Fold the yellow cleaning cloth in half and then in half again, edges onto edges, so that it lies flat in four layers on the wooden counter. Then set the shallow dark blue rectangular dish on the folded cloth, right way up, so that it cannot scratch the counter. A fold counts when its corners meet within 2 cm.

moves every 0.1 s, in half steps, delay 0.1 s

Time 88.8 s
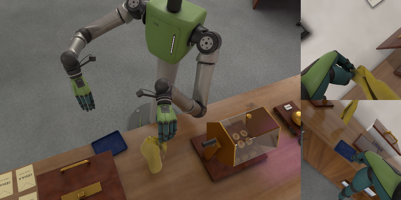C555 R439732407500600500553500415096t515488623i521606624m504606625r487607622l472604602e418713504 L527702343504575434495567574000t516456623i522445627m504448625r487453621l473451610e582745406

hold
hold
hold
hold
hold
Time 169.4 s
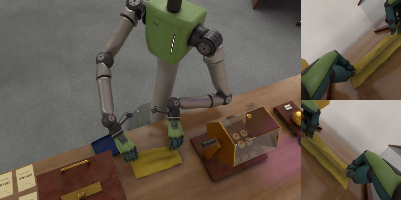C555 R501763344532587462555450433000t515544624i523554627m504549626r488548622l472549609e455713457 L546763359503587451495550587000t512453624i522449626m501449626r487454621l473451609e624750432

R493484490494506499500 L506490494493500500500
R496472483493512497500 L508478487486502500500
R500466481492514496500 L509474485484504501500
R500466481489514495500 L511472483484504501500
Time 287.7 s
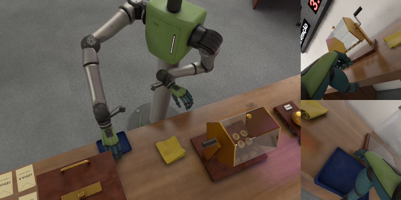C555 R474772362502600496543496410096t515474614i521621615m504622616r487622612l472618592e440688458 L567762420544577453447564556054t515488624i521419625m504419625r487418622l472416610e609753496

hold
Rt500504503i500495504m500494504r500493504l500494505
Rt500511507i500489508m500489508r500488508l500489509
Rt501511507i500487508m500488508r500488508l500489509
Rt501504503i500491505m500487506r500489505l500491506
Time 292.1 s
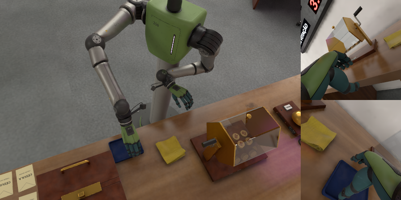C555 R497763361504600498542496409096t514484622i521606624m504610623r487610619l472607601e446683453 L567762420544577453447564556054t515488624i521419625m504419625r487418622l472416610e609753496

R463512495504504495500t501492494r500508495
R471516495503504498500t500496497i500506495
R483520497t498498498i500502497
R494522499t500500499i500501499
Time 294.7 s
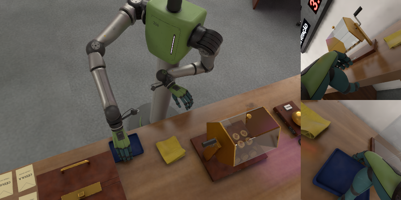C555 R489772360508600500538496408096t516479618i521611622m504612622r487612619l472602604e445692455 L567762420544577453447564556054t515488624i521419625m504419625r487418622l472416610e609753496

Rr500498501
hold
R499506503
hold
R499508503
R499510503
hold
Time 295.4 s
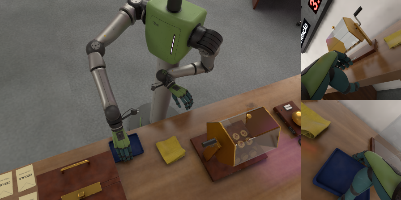C555 R489772360508600499538496408096t515478618i521612622m504611622r487611620l472604602e446693455 L567762420544577453447564556054t515488624i521419625m504419625r487418622l472416610e609753496

hold
R499512503
R499514503
R498514504
R498516504
hold
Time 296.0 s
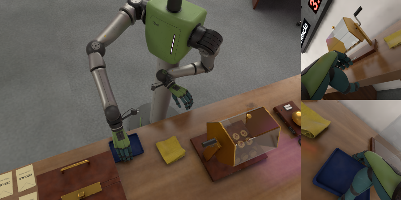C555 R489772360508600499538496408096t515478618i521612621m504611622r487611620l472604602e446693455 L567762420544577453447564556054t515488624i521419625m504419625r487418622l472416610e609753496

R499516503e507500496
hold
hold
R499516503501500504500
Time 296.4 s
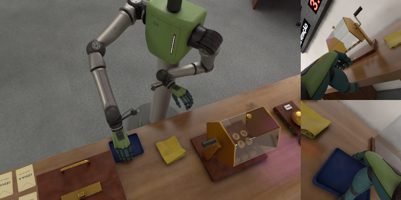C555 R489772360508600499538496408096t515478617i521613621m504611622r487611620l472604602e446692454 L567762420544577453447564556054t515488624i521419625m504419625r487418622l472416610e609753496

R501516504500500507500
R501516504499500510500
R501516504499500510500
R501516504498500508500
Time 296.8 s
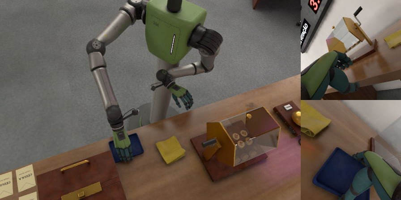C555 R489773360503600497538496408096t515478617i521613621m504611622r487610620l472604602e447689453 L567762420544577453447564556054t515488624i521419625m504419625r487418622l472416610e609753496

R501516504500500507500
hold
hold
R499514503501500502500t499506502
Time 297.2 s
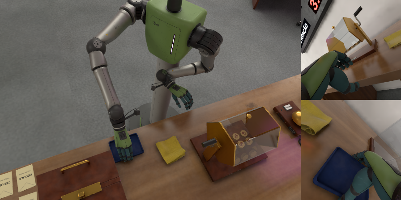C555 R489773360500600496538497408096t515478617i521613621m504611622r487610620l472604602e447688452 L567762420544577453447564556054t515488624i521419625m504419625r487418622l472416610e609753496

Rt499508502i501496501m500499500r501498500
R499510503t499508503i501495501
hold
Rt499508503m500498501r500499500
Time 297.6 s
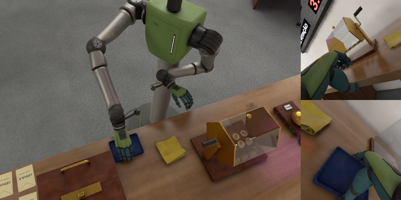C555 R489772360499600496538497408096t515479618i521614621m504611623r488611619l472604602e447687452 L567762420544577453447564556054t515488624i521419625m504419625r487418622l472416610e609753496

Ri500495501
R501510502
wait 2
Rt500504502i501502499r500499500
Ri502502499
Ri502502499
Ri503502499
hold
Rt500503501r500498501
hold
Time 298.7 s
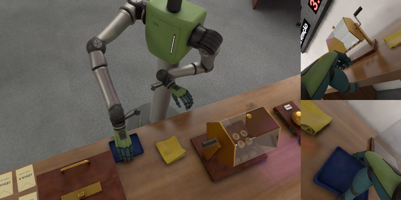C555 R489772360499600497538497408096t515479619i523615620m504611623r488611619l472604602e447687452 L567762420544577453447564556054t515488624i521419625m504419625r487418622l472416610e609753496

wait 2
R498510501502500496500
R498508501503500491500
R498508501504500488500
R498508501505500489500
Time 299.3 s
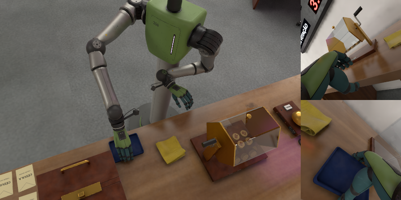C555 R489772360504600499538497408096t515479619i524615620m504611622r488611619l472604602e446690453 L567762420544577453447564556054t515488624i521419625m504419625r487418622l472416610e609753496

R498508501505500489500i497502499
R498508501503500491500
Rm500498501
Ri500503498
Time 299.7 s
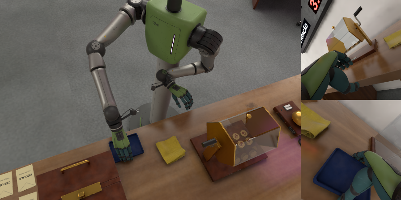C555 R489772360510599501538497408096t515479619i521617619m504612622r488612619l472604602e446693455 L567762420544577453447564556054t515488624i521419625m504419625r487418622l472416610e609753496

Ri501504498
R499508503502500499500i501503499
hold
hold
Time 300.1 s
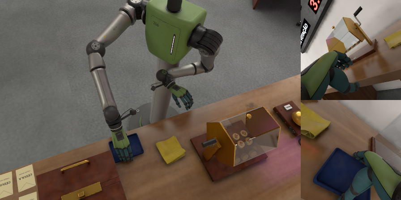C555 R489772360510599501538497408096t516479619i522619618m504612622r488612619l472604602e446693455 L567762420544577453447564556054t515488624i521419625m504419625r487418622l472416610e609753496

R500506500i500505497
R500504500i500504498
Ri500503498
R500502500i500503498
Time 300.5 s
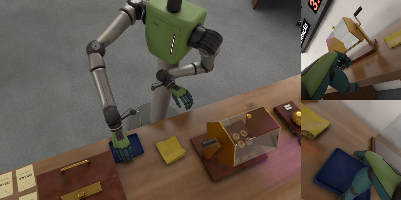C555 R489772360510599501538497408096t516479619i522623616m504612622r488612619l472604602e446693455 L567762420544577453447564556054t515488624i521419625m504419625r487418622l472416610e609753496

hold
hold
Rm500493501r500493502
hold
Rr500494502
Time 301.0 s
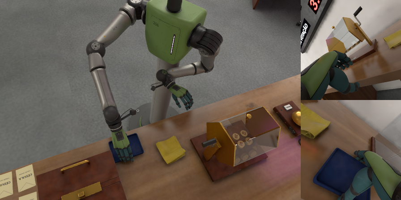C555 R489772360510599501538497408096t516479618i522626613m504611623r487611619l472604602e446694455 L567762420544577453447564556054t515488624i521419625m504419625r487418622l472416610e609753496

Rt499504502m500495501r500496501
Rt499505502
Rm500496501r500497501
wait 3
R500500500
R500498500
R500496500
R500494500
R500490500
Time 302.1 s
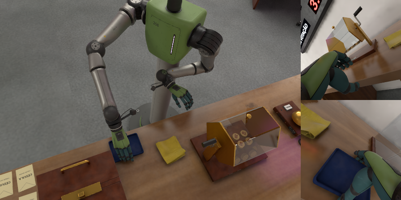C555 R489772360511599501538497408096t516478618i522626613m503610623r487610620l472604602e445693455 L567762420544577453447564556054t515488624i521419625m504419625r487418622l472416610e609753496

R500490500
hold
hold
hold
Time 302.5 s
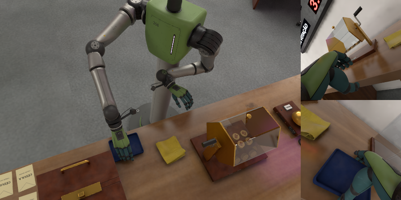C555 R489771360511599501538497408096t516478618i522626613m503610623r487610620l472604602e445692455 L567762420544577453447564556054t515488624i521419625m504419625r487418622l472416610e609753496

R505496497
R513494494
R525492491e519488485
R533494488e526490481
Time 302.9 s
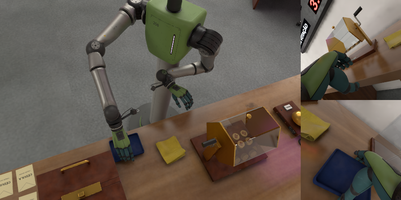C555 R491770360511599501538497408096t516478618i522626613m503610623r487610620l472604602e447691453 L567762420544577453447564556054t515488624i521419625m504419625r487418622l472416610e609753496

R538494485e528504484
R539496486e526516488
R533496488e522516490
R525498491e519512492
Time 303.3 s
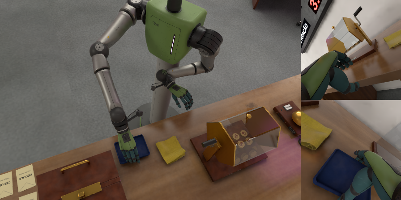C555 R499769356511599501538497408096t516478618i522626613m503610623r487610620l472604602e453693450 L567762420544577453447564556054t515488624i521419625m504419625r487418622l472416610e609753496

R513498494
hold
hold
hold
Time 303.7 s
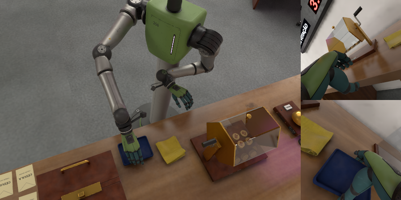C555 R502769355510599501538497408096t516478618i522626613m503610623r487610620l472604602e454694450 L567762420544577453447564556054t515488624i521419625m504419625r487418622l472416610e609753496

R511488498e502502499
R519476497e506504498
R526472495e508504497
R526474495e509506496
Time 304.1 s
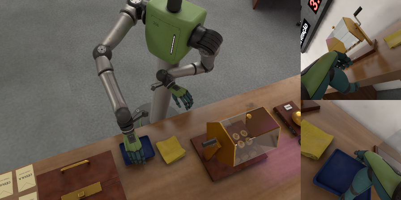C555 R505765355510599501538497408096t516478618i522626613m503610623r487610620l472604602e455695450 L567762420544577453447564556054t515488624i521419625m504419625r487418622l472416610e609753496

R532478498500498500500e512510497
R540484502e515514497
R549492506499496498500e518524498
R555496507497494499500e521522496
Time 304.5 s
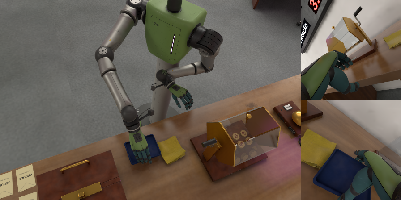C555 R514761355511599501540497408096t516478618i522626613m503610623r487610620l472604602e458698449 L567762420544577453447564556054t515488624i521419625m504419625r487418622l472416610e609753496

R556500509497492499500
R556500509499492498500
R556500509500494500500
R556500509500494500500
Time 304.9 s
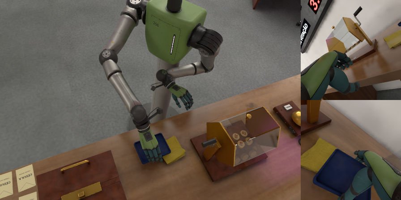C555 R526761357511599501545496411096t516478618i522626613m503610623r487610620l472604602e463700447 L567762420544577453447564556054t515488624i521419625m504419625r487418622l472416610e609753496

R559500509497494499500
R556502509497494499500e528520496
R556502509499492498500e531522496
R556500509499492498500
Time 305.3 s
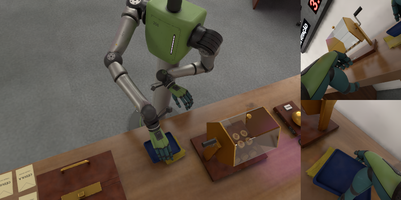C555 R539762359512599500549494413096t516478618i522626613m503610623r487610620l472604602e470703446 L567762420544577453447564556054t515488624i521419625m504419625r487418622l472416610e609753496

R550500507497494499500
R546500508
R527500504500498500500
hold
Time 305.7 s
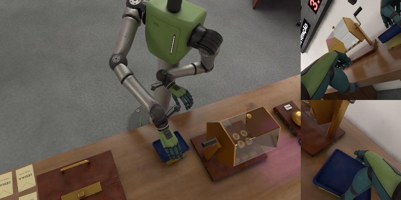C555 R548762360512599499552493415096t516478618i522626613m503610623r487610620l472604602e475704445 L567762420544577453447564556054t515488624i521419625m504419625r487418622l472416610e609753496

hold
hold
hold
R500504500501498497500
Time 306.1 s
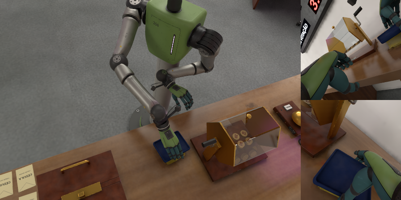C555 R548762360512599499552493415096t516478618i522626613m503610623r487610620l472604602e475704445 L567762420544577453447564556054t515488624i521419625m504419625r487418622l472416610e609753496

R500508500
R499510498501500497500
R499510498
R499508498502500499500
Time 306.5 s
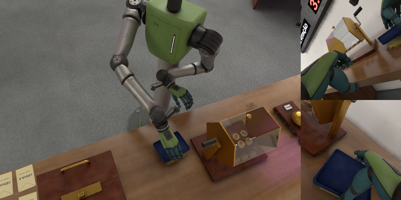C555 R548764360514599500553493415096t516478618i522626613m503610623r487610620l472604602e475706445 L567762420544577453447564556054t515488624i521419625m504419625r487418622l472416610e609753496

R500508500502500499500
R499508498502500499500
R499508498
R501506497
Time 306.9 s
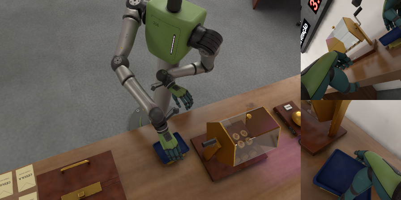C555 R548766360515599501553493415096t516478618i522626613m503610623r487610620l472604602e476707446 L567762420544577453447564556054t515488624i521419625m504419625r487418622l472416610e609753496

R501506497
R498506497
R498504497
R499504498502500499500
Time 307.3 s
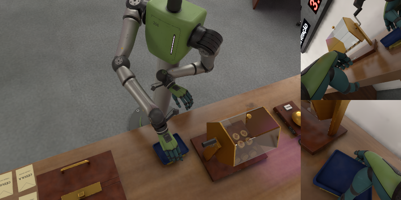C555 R548767359514599501553493415096t516478618i522626613m503610623r487610620l472604602e477707446 L567762420544577453447564556054t515488624i521419625m504419625r487418622l472416610e609753496

R500506500
R500506500
R500504500
R498504501
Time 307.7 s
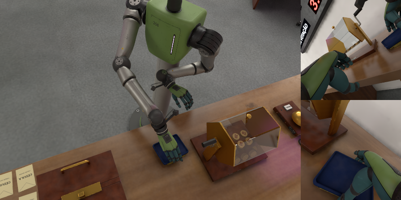C555 R548768359515599502553494415096t516478618i522626613m503610623r487610620l472604602e478708446 L567762420544577453447564556054t515488624i521419625m504419625r487418622l472416610e609753496

R498506501
R500498500
hold
hold
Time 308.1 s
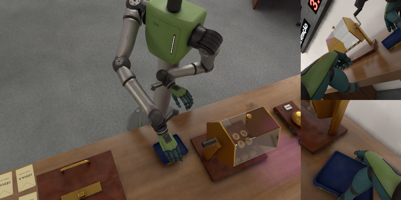C555 R548768359515599502553494415096t516478618i522626613m503610623r487610620l472604602e478708446 L567762420544577453447564556054t515488624i521419625m504419625r487418622l472416610e609753496

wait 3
R500496500
R499490498
R496488498
R494490499
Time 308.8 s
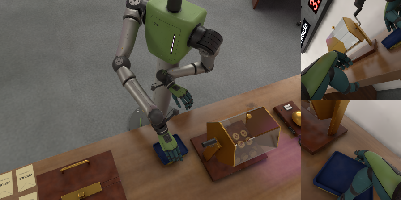C555 R548767359515599502553494415096t516478618i522626613m503610623r487610620l472604602e477707446 L567762420544577453447564556054t515488624i521419625m504419625r487418622l472416610e609753496

R492494496
R491496494
R492500496
R493504497
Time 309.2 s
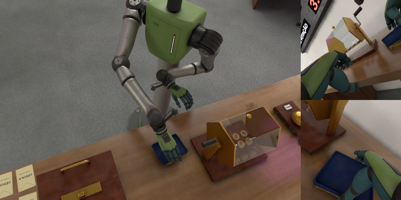C555 R546766358515599502553494415096t516478618i522626613m503610623r487610620l472604602e477707446 L567762420544577453447564556054t515488624i521419625m504419625r487418622l472416610e609753496

R496508498
R499508498
R502506499
hold
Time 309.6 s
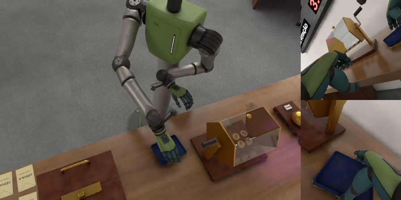C555 R545767357515599502553494415096t516478618i522626613m503610623r487610620l472604602e478708446 L567762420544577453447564556054t515488624i521419625m504419625r487418622l472416610e609753496

R500502500
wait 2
Rt500501500m500507498r499506498l499502499
Rt500501500r498506498l497502499
Rt500499500m501507498r498506498
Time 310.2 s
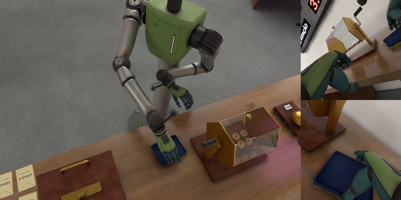C555 R545768357515599502553494415096t516479618i522626613m503614622r486613619l471605602e478708446 L567762420544577453447564556054t515488624i521419625m504419625r487418622l472416610e609753496

R500502500t500499500m500507498r499506497l498502499
Ri501500500m500506498r500506497
Ri501501499m500504499r500506497l499502499
Rm500502500r500505498l499502499
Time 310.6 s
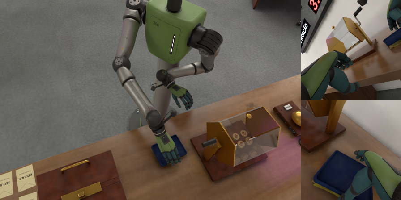C555 R545768357515599502553494415096t516478618i522626614m504622619r485621615l469607601e478708446 L567762420544577453447564556054t515488624i521419625m504419625r487418622l472416610e609753496

Ri501502498r500504498
Ri501503498m500502500r500503498l500502499
Ri500503498r500503499l500502499
Rm500502499l500502499
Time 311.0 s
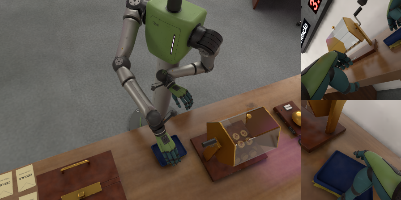C555 R545768357515599502553494415096t516477618i523626614m504625619r485626613l468609599e478708446 L567762420544577453447564556054t515488624i521419625m504419625r487418622l472416610e609753496

Rm500502500r500501500
Rm500502500l499502499 L503500501
R498496504 L518498502499504498500
R496492505m500502499 L534498504499510498500
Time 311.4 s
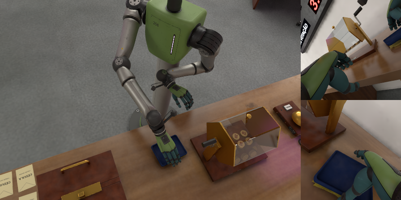C555 R545768358515599502553494415096t516477618i523627613m504627619r485628612l467611598e477708446 L569762420544576452448565556054t515488624i521419625m504419625r487418622l472416610e611752496

R498488504i501501499l500502498 L542498506497512499500
R499482503i501502499m500501500 L545496506496510498500
R497474502l499503498 L545496506496510498500
R497468502l498504497 L542498506496510498500
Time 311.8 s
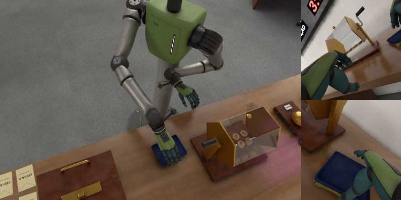C555 R545764359515599502553494415096t516478618i524628612m504629619r485628612l467614596e475706446 L578761422540575447454567559054t515488624i521419625m504419625r487418622l472416610e626745497

R494468502i500499500m500501500l499503497 L544498505498512497500e560454508
R493468504i500499500 L544496505498512497500e555446521
R490470507l500502498 L542496506496510498500e552448514
R489476509i500499501m500501500l499502498 L535498506496508498500
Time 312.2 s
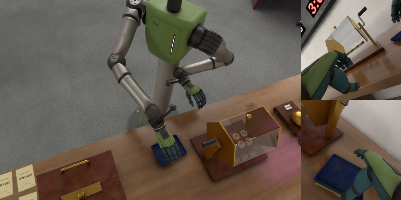C555 R543757359515599502553494415096t516478618i524627612m504630619r485628612l466615595e471703446 L588760422537573442461569561054t515488624i521419625m504419625r487418622l472416610e639734499

R492486506i500498502 L521498503
Rm500501500 L507500500500502500500
Ri500501499 L500500500
hold
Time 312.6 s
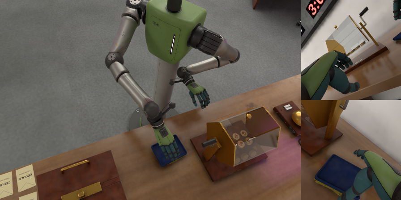C555 R542755360515599502553494415096t516478618i524626613m504631619r485628612l466615595e469702446 L590760423536572441462569562054t515488624i521419625m504419625r487418622l472416610e643731498

R498498504
R481492522497502502500i500500501e462492511
R458486542492504503500i500499501e427488524
R445482555492504503500i500500501
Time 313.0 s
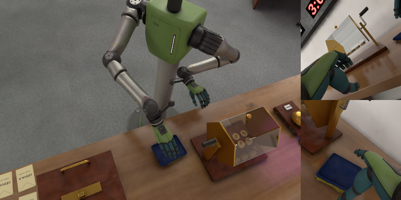C555 R537753365514599499551492415096t516478618i524627613m504631619r485628612l466615595e461701449 L590760423536572441462569561054t515488624i521419625m504419625r487418622l472416610e643731498

R443480562492504503500i500501499
R444480564491504504500
R443480562491504504500i500502498 L500500500
R441478563492504503500i500503498
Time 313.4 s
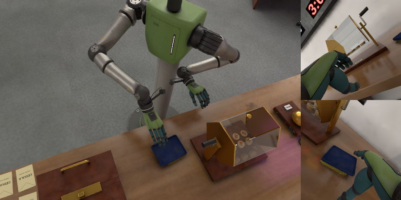C555 R525749378511599491549486414096t516478618i523625614m504631619r485628612l466615594e442701459 L590760423536572441462569561054t515488624i521419625m504419625r487418622l472416610e643731498

R443480562493504504500i500503498e432490557
R449482553493502504500e445488551
R460486541495502503500i500502498e458494542
R478494524e476498525
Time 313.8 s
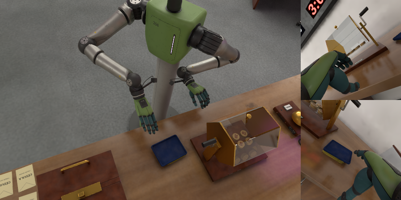C555 R513744390508598485547483413096t516478618i523628613m504631619r485628612l466615594e430699471 L590760423536572441462569561054t515488624i521419625m504419625r487418622l472416610e643731498

R494498509500500500500i501502498
R500500500i501503498
Ri500503498
hold
